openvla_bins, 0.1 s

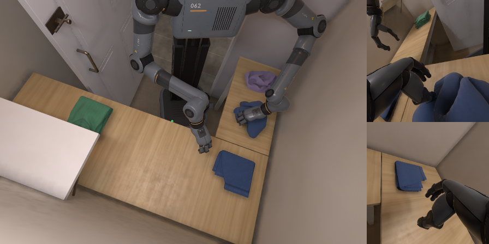R 91 91 966, -8 33 94, 45 85 -26, 60, tips 17 8 124, 27 84 125, 6 85 124, -16 85 121. L 347 -23 1122, -8 33 94, 96 -21 16, 40, tips 17 -18 124, 26 -75 125, 6 -75 125, -15 -75 121. Base. Camera 1887, 8 -33 -94

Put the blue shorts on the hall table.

128 128 128 128 128 128 159 128 128 128 128 128 128 128 128 128 128 128 128 127 128 134 127 131 132 108 128 128 128 128 128 128 128 128 128 128 128 128 128 128 128
